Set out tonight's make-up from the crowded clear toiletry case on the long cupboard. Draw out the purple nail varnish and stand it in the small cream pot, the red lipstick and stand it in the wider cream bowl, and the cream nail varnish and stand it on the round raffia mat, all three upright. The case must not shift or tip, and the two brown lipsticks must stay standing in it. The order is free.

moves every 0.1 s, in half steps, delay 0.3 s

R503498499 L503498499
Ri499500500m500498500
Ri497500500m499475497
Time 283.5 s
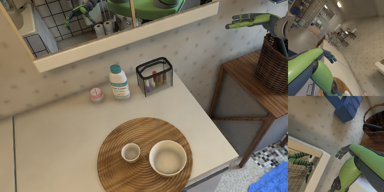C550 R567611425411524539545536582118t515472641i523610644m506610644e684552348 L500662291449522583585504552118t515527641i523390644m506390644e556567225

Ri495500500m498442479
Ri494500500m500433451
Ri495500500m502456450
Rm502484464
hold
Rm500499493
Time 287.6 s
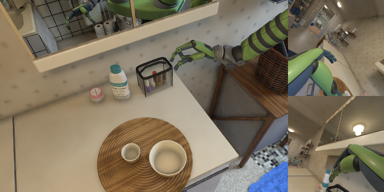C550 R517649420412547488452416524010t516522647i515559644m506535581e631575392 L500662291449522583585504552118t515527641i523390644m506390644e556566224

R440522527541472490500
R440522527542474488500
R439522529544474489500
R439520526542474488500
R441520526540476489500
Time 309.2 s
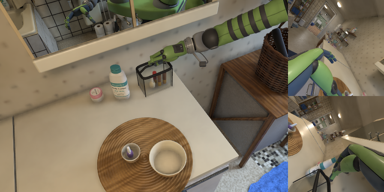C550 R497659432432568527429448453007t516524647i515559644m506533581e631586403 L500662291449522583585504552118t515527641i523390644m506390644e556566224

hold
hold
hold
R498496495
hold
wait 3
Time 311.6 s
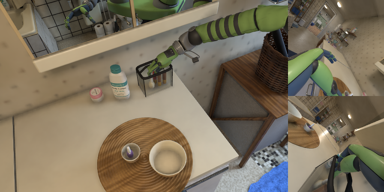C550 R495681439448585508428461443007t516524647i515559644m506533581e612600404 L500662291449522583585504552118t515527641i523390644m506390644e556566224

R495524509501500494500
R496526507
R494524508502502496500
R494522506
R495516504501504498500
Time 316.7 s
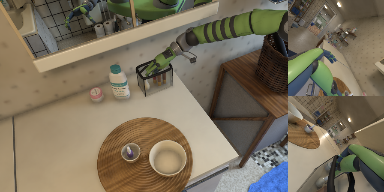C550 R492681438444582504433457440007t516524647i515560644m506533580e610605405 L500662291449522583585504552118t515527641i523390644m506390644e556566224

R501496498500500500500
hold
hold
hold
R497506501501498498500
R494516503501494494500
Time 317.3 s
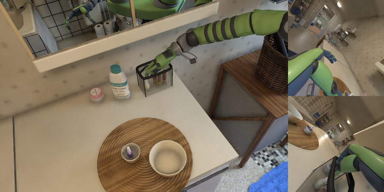C550 R492680437441581503435455439008t516524647i515560644m506533580e611606406 L500662291449522583585504552118t515527641i523390644m506390644e556566224

R490524506502492492500
R487526507503492490500
R486528506505492491500
R485528508506492489500
R484526505507492490500
R486524504507494490500
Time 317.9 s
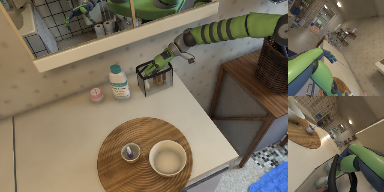C550 R490684438444583502435458437008t516524647i515560644m506533580e607610406 L500662291449522583585504552118t515527641i523390644m506390644e556566224

R492516503
hold
hold
hold
hold
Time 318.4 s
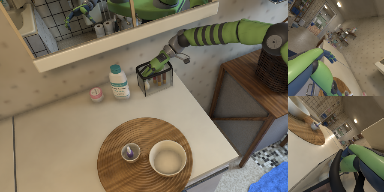C550 R488689440449586503436464432008t516524647i515560644m506533580e600617404 L500662291449522583585504552118t515527641i523390644m506390644e556566224

R501498498
Rt499503500i500497500
R500498500t499505500i500495500
Rt499505500i500495500
Rt499504500i500494500
Rt499504500i500494500
Rt499501500i500498499
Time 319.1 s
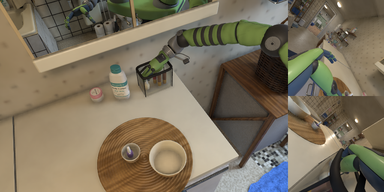C550 R487690440449586503436465432002t516527647i515557644m506533580e600617404 L500662291449522583585504552118t515527641i523390644m506390644e556566224

Rt499503500i500497498m500501498
Rm501500496
Rt499505500i500496499
Rm500500496
hold
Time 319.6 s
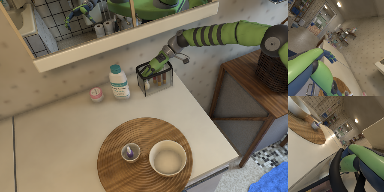C550 R487690440449586503436465432000t516528647i515554644m506534579e600618404 L500662291449522583585504552118t515527641i523390644m506390644e556566224

hold
R506490497501502503500
R512482495501504503500t499504500m501500496
R517474493500506504500
R518470491499508506500
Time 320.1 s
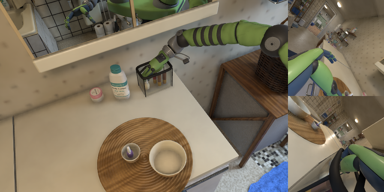C550 R487690440449586503436465432000t516529647i515554644m506533577e600618404 L500662291449522583585504552118t515527641i523390644m506390644e556566224

R518468491501510507500
R517468489503510508500
R515466488503512508500e541454504
R516466486505514507500
R516464486505518507500
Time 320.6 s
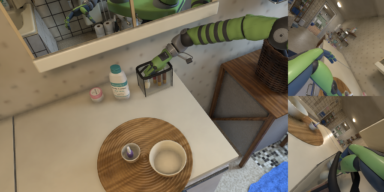C550 R490685440447584506434463435000t516529647i515553644m507533576e604611404 L500662291449522583585504552118t515527641i523390644m506390644e556566224

R516460483507520508500
R512456481509522509500
R509454482511524510500
R508450481511526508500
R508448481511526506500
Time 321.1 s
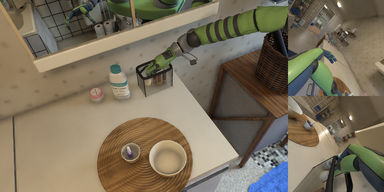C550 R492679438443581514429461441000t516529647i515553644m507533576e612601404 L500662291449522583585504552118t515527641i523390644m506390644e556566225

R508450481510526503500
R505452482506522501500
R503458481505518498500
R502460483505516498500
R502462483504514497500
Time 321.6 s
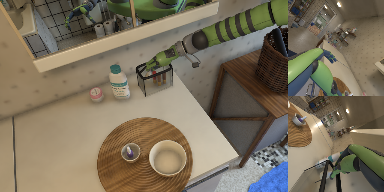C550 R493669436443577530422461451000t516529647i515553644m507533576e621591403 L500662291449522583585504552118t515527641i523390644m506390644e556566225

R503462486503512499500
R502462488501512498500e514486494
R501462485501510498500
R501462485501510498500
R502460483499510497500
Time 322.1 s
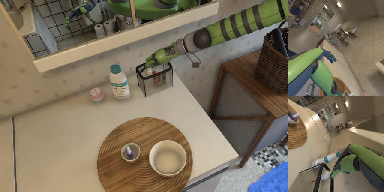C550 R494662434448577537417463458000t516529647i515553644m507533576e625586401 L500662291449522583585504552118t515527641i523390644m506390644e556566225

R503454477499512497500
R504450466498512495500
R504458454
R503470452499506497500
R502482462
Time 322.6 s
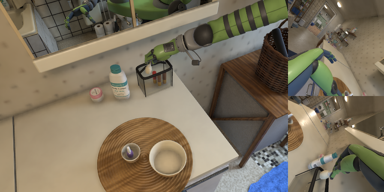C550 R494655431452578540413465465000t516529647i515553644m507533576e627582398 L500662291449522583585504552118t515527641i523390644m506390644e556566224

hold
R502494492500502500500
hold
hold
hold
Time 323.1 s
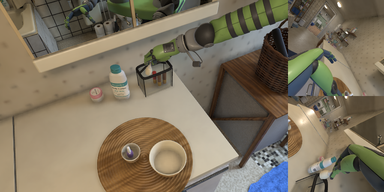C550 R494651424454579542412466468000t516529647i515553644m507533576e625574389 L500662291449522583585504552118t515527641i523390644m506390644e556566224

R501500480
R497502462499500497500
R492512430e468476445
R485524408498502495500e453472426
R479538390497504492500
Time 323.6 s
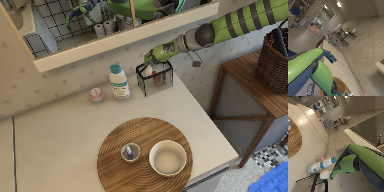C550 R494651423455579542412466468000t516529647i515553644m507533576e625573388 L500662291449522583585504552118t515527641i523390644m506390644e556566224

R475548380497506489500
R472558377497506489500
R471564379497506489500
R470572380498504487500
R470576385498504487500
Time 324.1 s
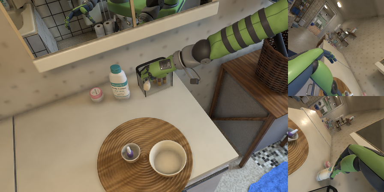C550 R491657405459582541410469470000t516529647i515553644m507533576e616568374 L500662291449522583585504552118t515527641i523390644m506390644e556566224

R474582396497504489500
R477588411498504490500
R485586438
R491582461500502496500
R498568483
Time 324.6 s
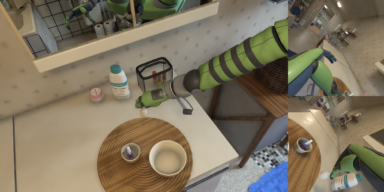C550 R485672383466586539407476474000t516529647i515553644m507533576e601569353 L500662291449522583585504552118t515527641i523390644m506390644e556566224

R501556494t497504500m500501497
R502540496
R504528497
R503514499499500502500
Rt499502500
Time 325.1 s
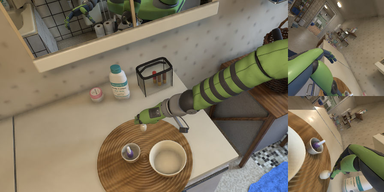C550 R484687377469587540406478475000t516530647i515553644m507533576e590576344 L500662291449522583585504552118t515527641i523390644m506390644e556566224

Rt499501500i500499500m500500499
Rt500499500i500501500m500499500
Rt500499500i500501500m500500499
Rt500498500i500502500m500500499
Rt499497500i500502500
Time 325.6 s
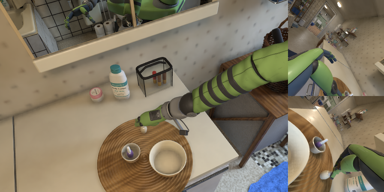C550 R484689376469586539406478475000t516529647i515554644m506533576e588577344 L500662291449522583585504552118t515527641i523390644m506390644e556566224

Rt499494500i500506499m500500499
Rt499490500i500509499m500500502
Ri500507500m500500503
Rt499494500
Rm501501502
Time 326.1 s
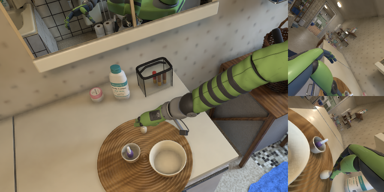C550 R484690376469587539406478475006t516525647i515559644m506533577e588578344 L500662291449522583585504552118t515527641i523390644m506390644e556566224

Rt499498500
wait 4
R502500501
hold
hold
R505482498
R508462493
R514434491498504499500
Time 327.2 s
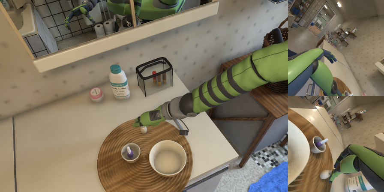C550 R484690377469586539406478475014t517519647i515564644m507532580e588578344 L500662291449522583585504552118t515527641i523390644m506390644e556566224

R514414494496510500500
R515410506489520499500
R515420519485530499500
R512438529479538500500
R509452534478544502500
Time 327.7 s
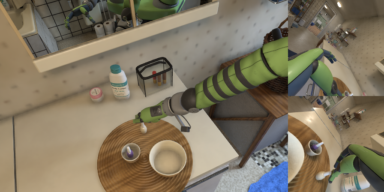C550 R485681376470587539405477477014t517519647i515564644m507532580e593573343 L500662291449522583585504552118t515527641i523390644m506390644e556566224

R507464538478546502500
R508470540479546505500
R506474540479546505500
R506478540480546508500
R506482540480546508500
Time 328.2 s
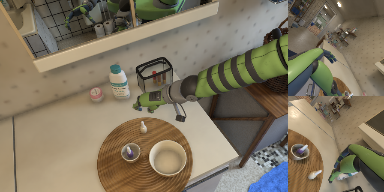C550 R488670381479592534403476506014t517519647i515564644m507532580e597569337 L500662291449522583585504552118t515527641i523390644m506390644e556566224

R506484540481546510500
R506486540483546511500
R507486538483546511500
R507484538484546514500
R508484536484544514500
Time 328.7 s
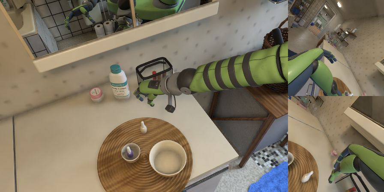C550 R489667389484595526411474538014t517519647i515564644m507532580e594571328 L500662291449522583585504552118t515527641i523390644m506390644e556566224

R509486534485544515500
R510486532485544515500
R510488532486546518500
R510486532488546519500
R510488528491542518500
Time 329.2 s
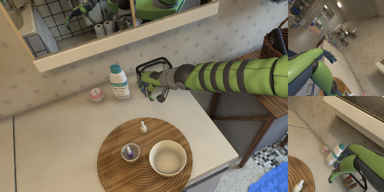C550 R490665395482596520429473565014t517519647i515564644m507532580e589576318 L500662291449522583585504552118t515527641i523390644m506390644e556566224

R508490523493536514500
R506492514494524511500
hold
hold
hold
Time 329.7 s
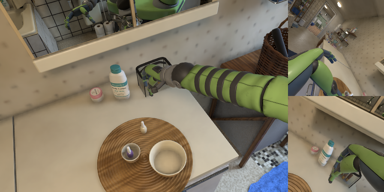C550 R491663401477596518453473584014t517519647i515564644m507532580e583585308 L500662291449522583585504552118t515527641i523390644m506390644e556566224

hold
R505496507500510504500
R507494513497520510500
R510492519495532513500
R511490522493540517500
R512490524494544520500
